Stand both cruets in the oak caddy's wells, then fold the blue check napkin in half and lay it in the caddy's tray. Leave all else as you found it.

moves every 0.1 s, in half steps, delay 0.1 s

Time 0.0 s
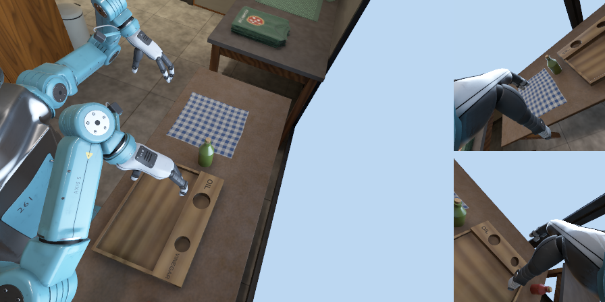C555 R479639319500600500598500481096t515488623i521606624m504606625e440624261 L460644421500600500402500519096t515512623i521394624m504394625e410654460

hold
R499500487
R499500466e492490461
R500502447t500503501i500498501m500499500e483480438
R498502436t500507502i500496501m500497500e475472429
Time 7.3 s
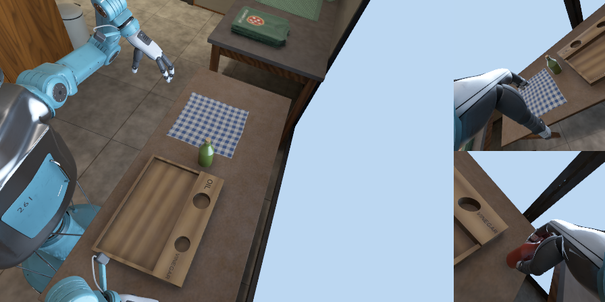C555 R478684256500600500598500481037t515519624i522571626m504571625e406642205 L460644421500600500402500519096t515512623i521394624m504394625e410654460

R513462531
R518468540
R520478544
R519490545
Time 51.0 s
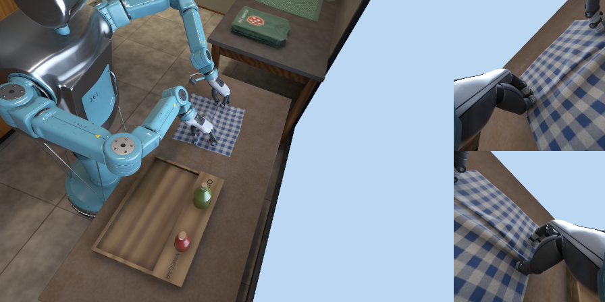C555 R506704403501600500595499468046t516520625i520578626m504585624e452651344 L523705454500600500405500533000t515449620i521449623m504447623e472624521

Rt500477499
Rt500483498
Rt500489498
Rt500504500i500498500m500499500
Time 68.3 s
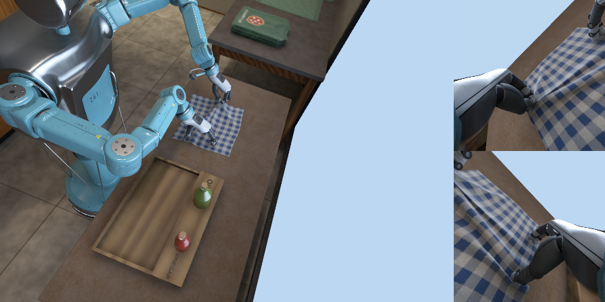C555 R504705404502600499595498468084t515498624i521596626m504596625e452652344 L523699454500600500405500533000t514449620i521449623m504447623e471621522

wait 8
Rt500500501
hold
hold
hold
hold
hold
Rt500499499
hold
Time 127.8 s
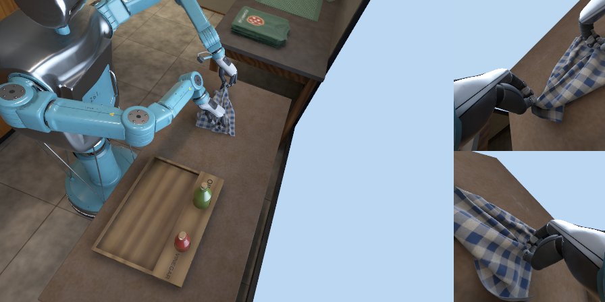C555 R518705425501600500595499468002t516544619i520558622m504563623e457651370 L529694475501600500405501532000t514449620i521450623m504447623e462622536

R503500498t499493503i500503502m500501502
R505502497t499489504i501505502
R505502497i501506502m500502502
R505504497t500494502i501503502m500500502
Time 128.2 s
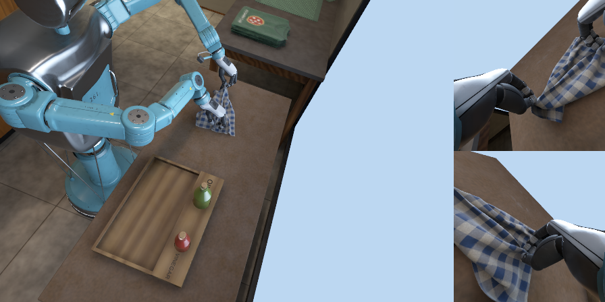C555 R519705425501600500595499468009t516537622i520559624m504562624e457651370 L529693475501600500405501532000t514449620i521450623m504447623e462622536

R503504498t500499501i500501501m500501501
R503504498t500505499i500497499m500499499
Rt500508498i500495498m500498499
Rt500505499i500497499m500499500
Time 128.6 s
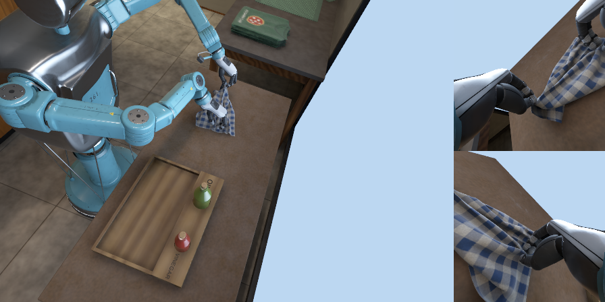C555 R520705425501600500595499468012t516535624i521561625m504562625e457651370 L529694475501600500405501532000t514449620i521450623m504447623e462622536

Rt500502499i500500501
R502504499t500499501i500502501
Rt500498501
Rt500498501m500501501
hold
Rt500497501i500501501
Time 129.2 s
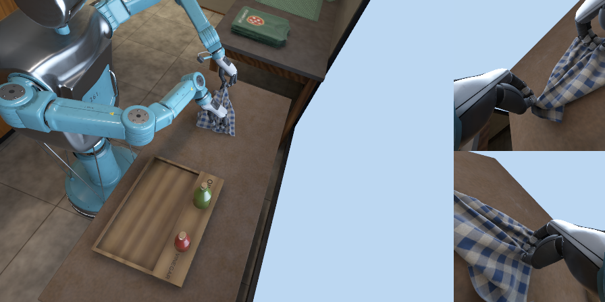C555 R520705425502600500595499468007t516538623i521559625m504560625e457651370 L529694475501600500405501532000t514449620i521450623m504447623e462622536

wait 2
Rt500499500i500501500
R502506499t500501500i500500499m500499500
R503504498t500505499i500497499
R505504497t501512496i500493497m500497498
R505506497t502521491i499487495m500494497
R505504497t503523489i499486494m500492497
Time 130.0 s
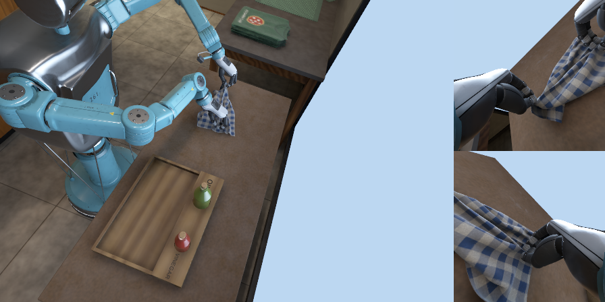C555 R521705425501600500595499468000t516542622i521555623m504558624e457651370 L529694475501600500405501532000t514449620i521450623m504447623e462622536

R505502497m500494498
R505502497
Rt503521490i499486494
hold
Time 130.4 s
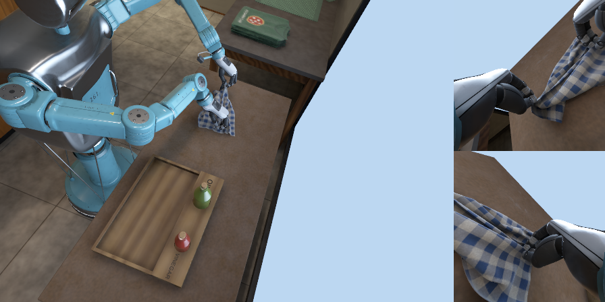C555 R522705424501600500595499468000t515544621i521555623m504554622e457651370 L529694475501600500405501532000t514449620i521450623m504447623e462622536

Rm500496498
R502502499i499485494
R502498499e501490502
R502494499
R498490501t504521490
R497486502i500484494
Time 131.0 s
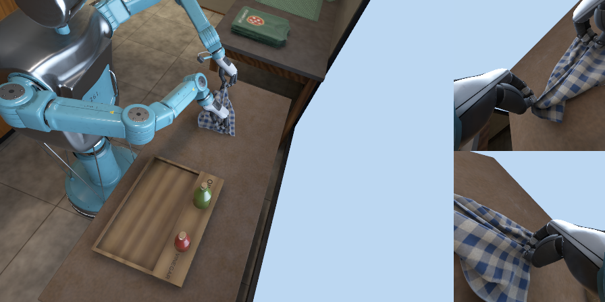C555 R522705424501600500595499468000t514544622i520556624m504554622e457650370 L529694475501600500405501532000t514449620i521450623m504447623e462622536

R497482502t504521490
R495482503i500484493m501496499
R495482503t504521490i499484493m501495499
R497480502
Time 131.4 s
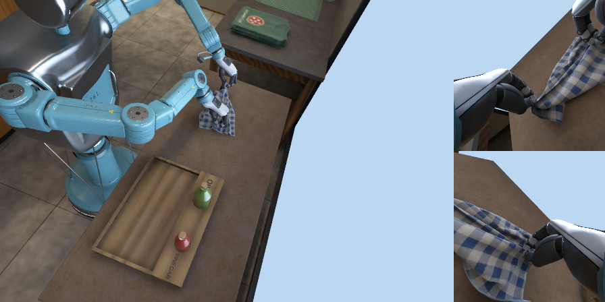C555 R521701424501600500595499468000t515545622i521555624m504554623e458648370 L529694475501600500405501532000t514449620i521450623m504447623e462622536

R497478502t504522490m500495498
R497480502t504522489i499483492
R496482500m500494497
R496484500t505522489
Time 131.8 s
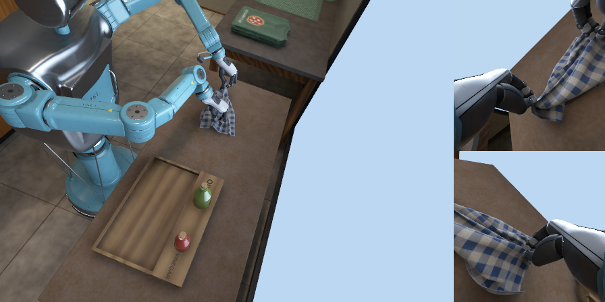C555 R520697425501600500595499468000t514545622i519556625m504554623e458646370 L529694475501600500405501532000t514449620i521450623m504447623e462622536

hold
hold
hold
R500498500
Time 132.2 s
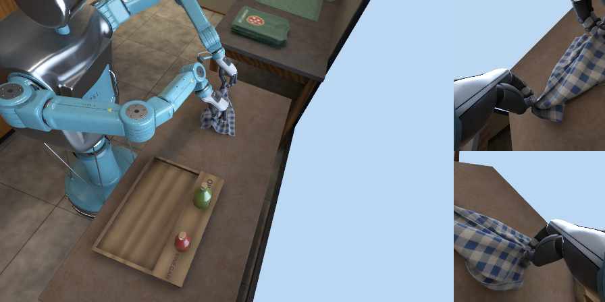C555 R520695425501600500595499468000t513545622i516556624m503554623e458645369 L529694475501600500405501532000t514449620i521450623m504447623e462622536

hold
hold
hold
hold
hold
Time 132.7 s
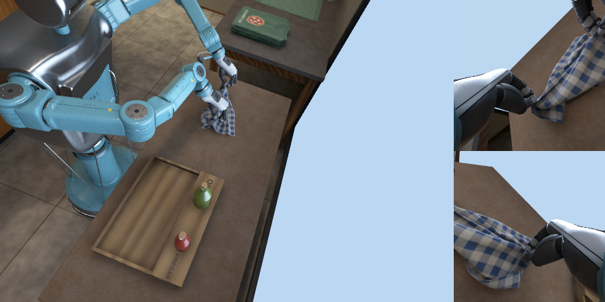C555 R520695425501600500595499468000t513545622i517556624m503554623e458645369 L529694475501600500405501532000t514449620i521450623m504447623e462622536

hold
hold
hold
hold
hold
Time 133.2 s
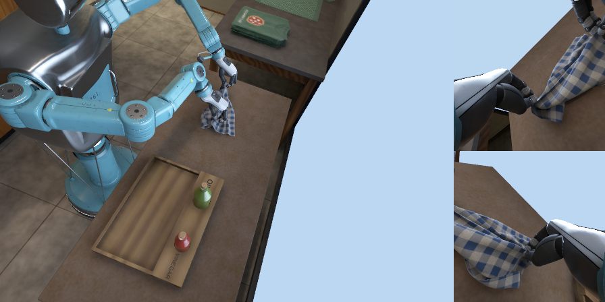C555 R520695425501600500595499468000t513545622i517556625m503554623e458645369 L529694475501600500405501532000t514449620i521450623m504447623e462622536

hold
hold
hold
hold
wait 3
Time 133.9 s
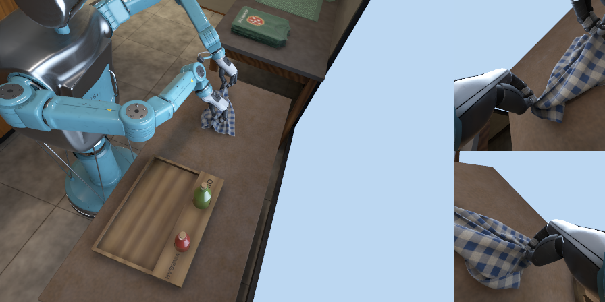C555 R520695425501600500595499468000t513545622i517556625m503553623e458645369 L529694475501600500405501532000t514449620i521450623m504447623e462622536

hold
hold
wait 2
R498494501 L500494500
R496488500499500498500 L503488501499500498500
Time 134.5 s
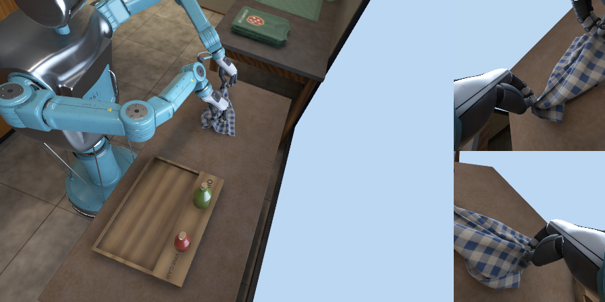C555 R520695425501600500595499468000t513545622i517556625m503553623e458645369 L529694475501600500405501532000t514449620i521450623m504447623e462622536

R496484500 L503482501
R497482499 L500480500499500498500
R496480500499500498500 L502480499499500498500
R494480501 L503480501501500497500
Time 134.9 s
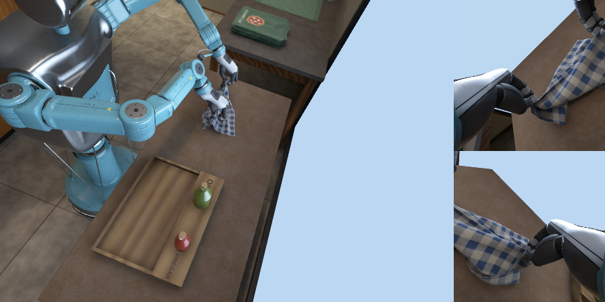C555 R519692425502600499595498468000t513545622i517556625m503553623e458643369 L530690475502600500405502532000t514449620i521450623m504447623e461621537

R494478501499500498500 L503478501500500496500
R494476501 L502476499
R493474500499500498500 L500476500499500498500
R493474500498500497500 L501474502499500498500
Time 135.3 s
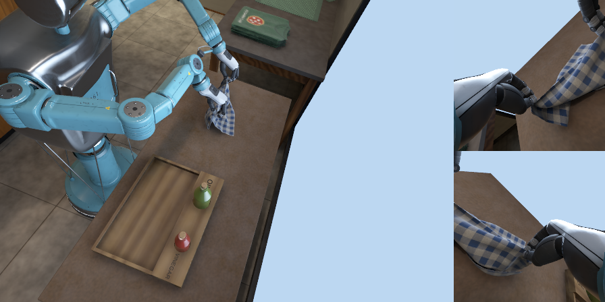C555 R517687425504600499595496468000t513545622i517556625m503553623e458641368 L530686475504600499405504532000t514449620i521450623m504447623e460619537

R493474500 L500472500499500498500
R492472498500500500500 L499472498
R493472495 L499470494
R493472495 L498470492
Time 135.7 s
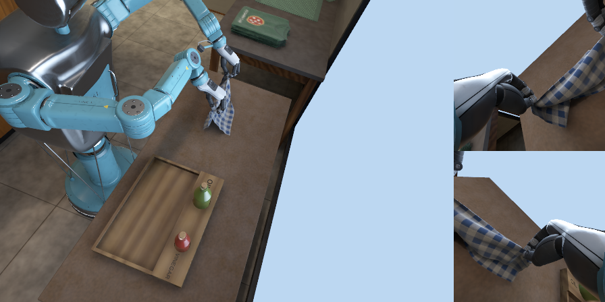C555 R516681425505600498595494468000t513545622i517556625m503553623e458638367 L530680475505600499405506532000t514449620i521450623m504447623e458617538

R493470495 L498470492
R492470493e498476492 L497468490
R492470491 L496470489
R492472491 L496472489
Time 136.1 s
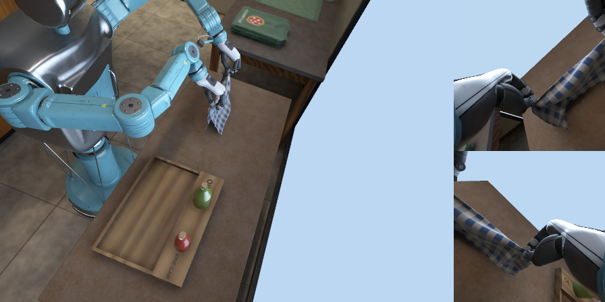C555 R514675424505600498595495468000t513545622i517556625m503553623e458635366 L530673473505600498405506532000t514449620i521450623m504447623e458614537

R492474491 L496474489
R493474492 L496476489
R494476490 L496476489
R493478488 L497478486e501496495
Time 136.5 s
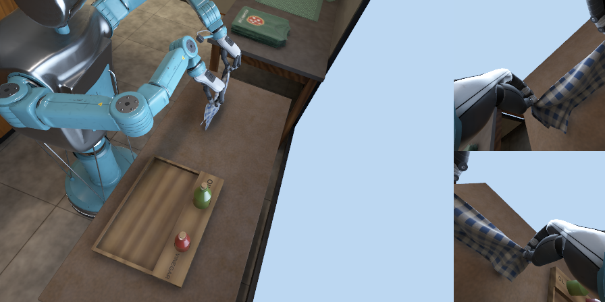C555 R513669422505600498595495468000t513545622i517556625m503553623e457632364 L529667471505600499405506532000t514449620i521450623m504447623e457612536

R493478483 L496480484
R495480482 L493482483
R495480482 L494480481
R492484482 L495484482
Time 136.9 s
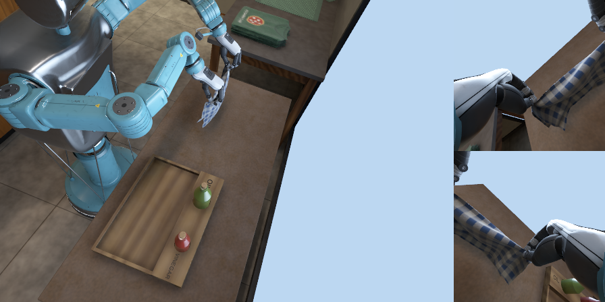C555 R511664418505600498595495468000t513545622i517556625m503553623e456630361 L528663467505600499405506532000t514449620i521450623m504447623e458610534

R494486481 L495486482
R495486482 L494486481
R495486482 L495488482
R493490483 L494490485
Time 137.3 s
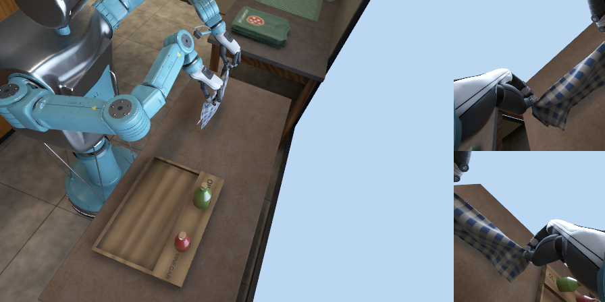C555 R510661414505600498595495468000t513545622i517556625m503553623e456628357 L526660463505600499405506532000t514449620i521450623m504447623e458608532

R494492485 L494490485
R497492486 L495492487
L498496492
hold
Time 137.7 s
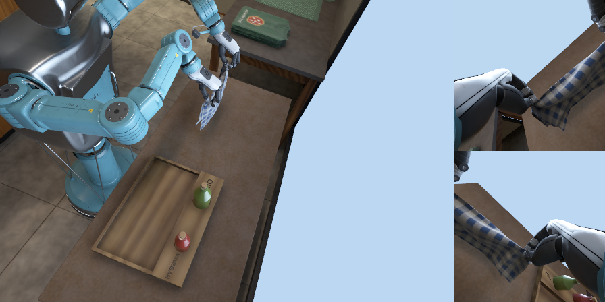C555 R509659411505600498595495468000t513545622i517556625m503553623e455628354 L525658460505600499405506532000t514449620i521450623m504447623e459606530

hold
L500500500
hold
hold
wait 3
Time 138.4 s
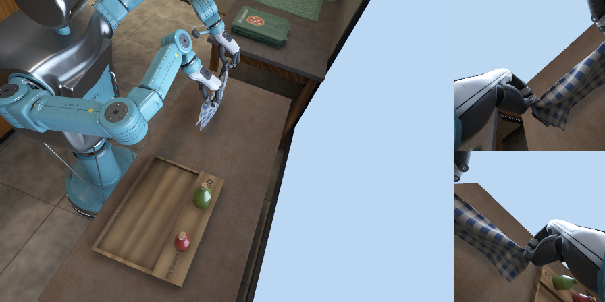C555 R509659411505600498595495468000t513545622i517556625m503553623e455628354 L525658460505600499405506532000t514449620i521450623m504447623e459606529

hold
B500499500
B499494500
B497487500
B494478500
R498498497 B492469500
